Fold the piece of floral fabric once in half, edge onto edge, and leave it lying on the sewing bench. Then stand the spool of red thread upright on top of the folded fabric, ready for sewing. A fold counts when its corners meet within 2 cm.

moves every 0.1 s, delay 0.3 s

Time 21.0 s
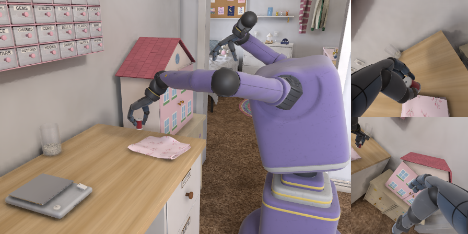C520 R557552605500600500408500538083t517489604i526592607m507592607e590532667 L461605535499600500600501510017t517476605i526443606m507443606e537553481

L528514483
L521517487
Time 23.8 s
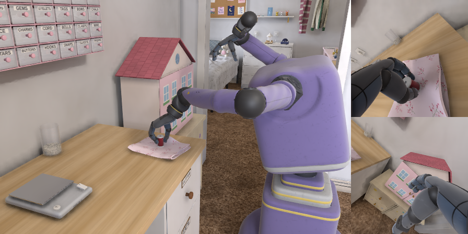C520 R557552605500600500408500538083t517489604i526592607m507592607e590533667 L483618519500600500600500510018t517477606i526443606m507443606e552564460

Lt500512500i500489500m500489500
hold
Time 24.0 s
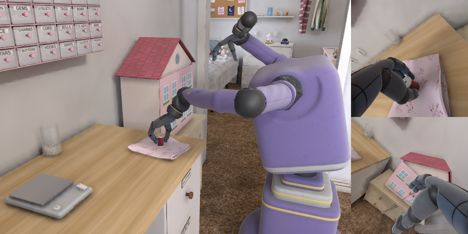C520 R557552605500600500408500538083t517489604i526592607m507592607e590533667 L483618519500600500600500510024t517479606i526440606m507440606e552564460

hold
hold
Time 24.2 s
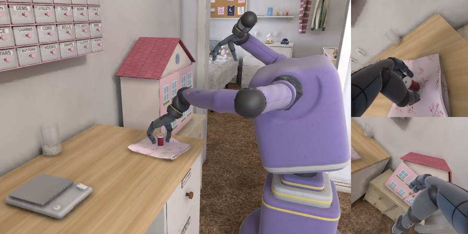C520 R557552605500600500408500538083t517489604i526592607m507592607e590533667 L483618519500600500600500510042t517488606i526430607m507430607e552564460

hold
hold
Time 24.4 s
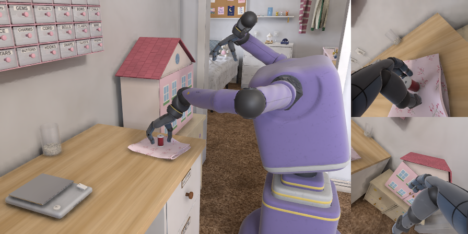C520 R557552605500600500408500538083t517489604i526592607m507592607e590533667 L483618519500600500600500510049t517492606i526428606m507428606e552564460

L501493500
L501484500
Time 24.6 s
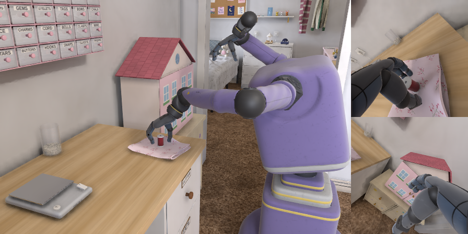C520 R557552605500600500408500538083t517489604i526592607m507592607e590533667 L483618519500600500600500510050t517493606i526427606m507427606e552564460

L501474501
L502467501
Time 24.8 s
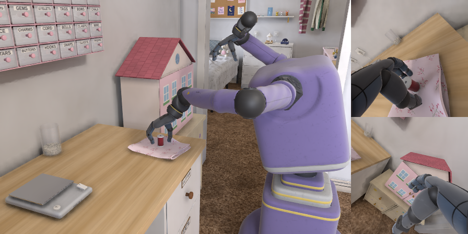C520 R557552605500600500408500538083t517489604i526592607m507592607e590533667 L483618519500600500600500510050t517493606i526427606m507427606e552564460

L501461501
L501455501
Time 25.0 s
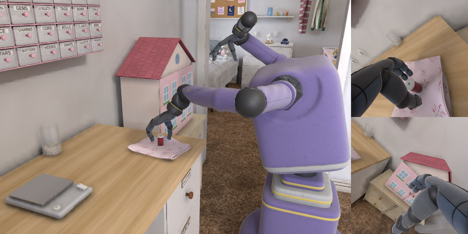C520 R557552605500600500408500538083t517489604i526592607m507592607e590533667 L483614519500600500600500510050t517493606i526427606m507427606e553564460

L501454501
L501457500
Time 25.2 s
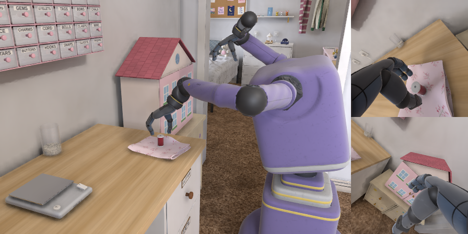C520 R557552605500600500408500538083t517489604i526592607m507592607e590532667 L483607519500600500600500510050t517493606i526427606m507427606e553562460

L501469501
L502485501
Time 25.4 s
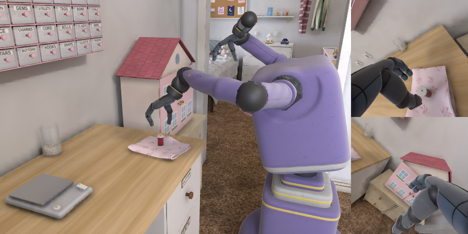C520 R557552605500600500408500538083t517489604i526592607m507592607e590533667 L483599519500600500600500510050t517493606i526427606m507427606e553560460

hold
L501498500
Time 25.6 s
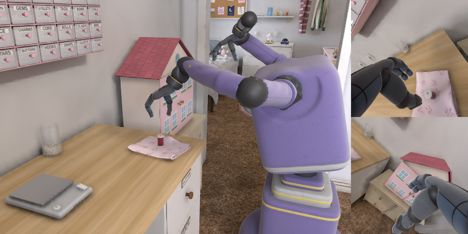C520 R557552605499600500408499538083t517489604i526592607m507592607e590532667 L483588519499600500600501509050t517493606i526427606m507427606e553556461

hold
hold
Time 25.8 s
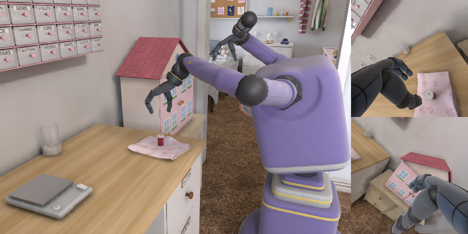C520 R557552605500600500408500538083t517489604i526592607m507592607e590532667 L483587519500600500600500509050t517493606i526427606m507427606e553555462

hold
hold
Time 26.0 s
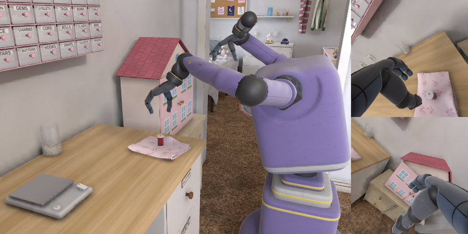C520 R557552605500600500408500538083t517489604i526592607m507592607e590533667 L483587519500600500600500510050t517493606i526427606m507427606e553555461

hold
hold
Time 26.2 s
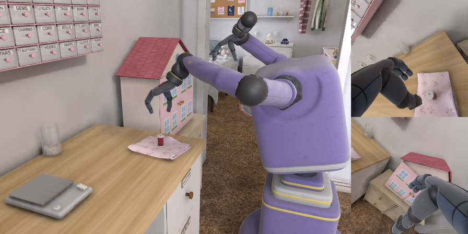C520 R557552605500600500408500538083t517489604i526592607m507592607e590533667 L483587519500600500600500510050t517493606i526427606m507427606e553555462

hold
hold
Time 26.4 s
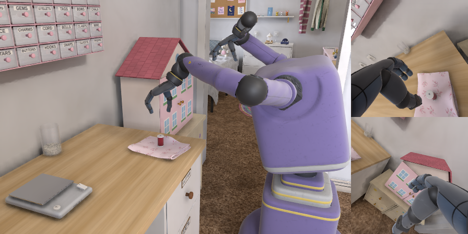C520 R557552605500600500408500538083t517489604i526592607m507592607e590533667 L483587519500600500600500510050t517493606i526427606m507427606e553555462

hold
hold
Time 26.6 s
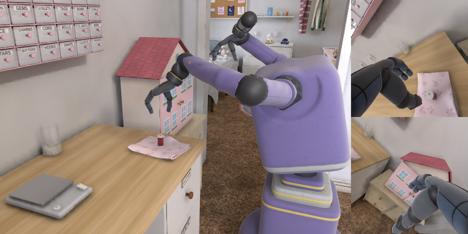C520 R557552605500600500408500538083t517489604i526592607m507592607e590533667 L483587519500600500600500509050t517493606i526427606m507427606e553555462

hold
hold
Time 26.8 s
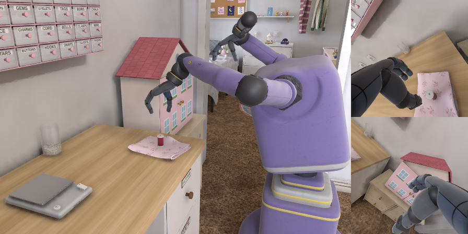C520 R557552605500600500408500538083t517489604i526592607m507592607e590533667 L483587519500600500600500509050t517493606i526427606m507427606e553555462

hold
hold
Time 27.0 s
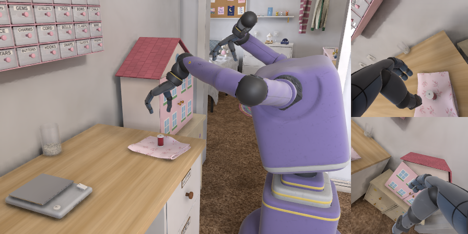C520 R557552605500600500408500538083t517489604i526592607m507592607e590533667 L483587519500600500600500509050t517493606i526427606m507427606e553555462

hold
hold
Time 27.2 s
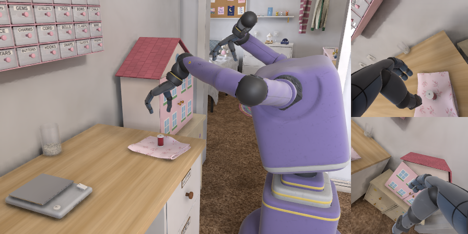C520 R557552605500600500408500538083t517489604i526592607m507592607e590533667 L483587519500600500600500509050t517493606i526427606m507427606e553555462

done
